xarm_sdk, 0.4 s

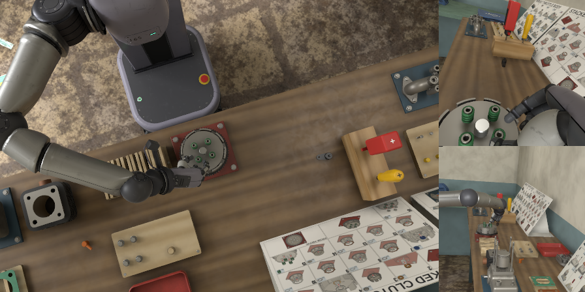R 460 32 119, -43 32 -84, 59 81 1, 13, tips 13 21 104, 12 58 106, 5 36 60, -8 34 55. Base. Camera 548 61 1122, -11 3 -99, 31 95 0
arm.set_servo_cartesian([459.6, 32.2, 119.0, 179.6, -32.6, 143.9])
arm.set_gripper_position(141)
arm.move_thumb(12.7, 21.2, 103.9)
arm.move_index(12.2, 57.8, 105.9)
arm.move_middle(5.5, 36.5, 59.8)
arm.move_ring(-8.3, 33.7, 55.3)
base.move(0.0, 0.0, 0.0)

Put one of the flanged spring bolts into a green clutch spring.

arm.set_servo_cartesian([456.8, 33.7, 131.8, 180.3, -16.8, 141.8])
arm.set_gripper_position(143)
arm.move_thumb(12.7, 21.0, 103.9)
arm.move_index(12.0, 57.1, 105.9)
arm.move_middle(5.5, 36.5, 61.8)
arm.move_ring(-8.8, 33.9, 55.6)
base.move(0.0, 0.1, 0.0)
